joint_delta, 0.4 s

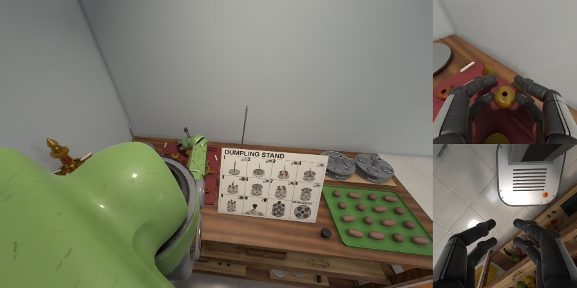R joints -10 -56 28 113 148 102 68, 192 -176 705, 0 0 -100, 0 100 0, 29, tips 18 -23 147, 18 23 146, -18 23 146, -18 -23 147. L joints 49 19 34 35 -26 -52 155, 443 791 849, 11 81 -57, 99 -13 0, 30, tips 18 23 147, 18 -23 146, -18 -26 147, -18 26 147. Torso joints 692. Base. Head 50 42. Camera 86 67 1545, 48 57 -67, 77 -64 0

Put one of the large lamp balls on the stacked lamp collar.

R502519469512500500498500t500500500i500500500m500500500r500500500 L502401618580616457361501t500500500i500500500m500516495r500485495 T503 B500500500
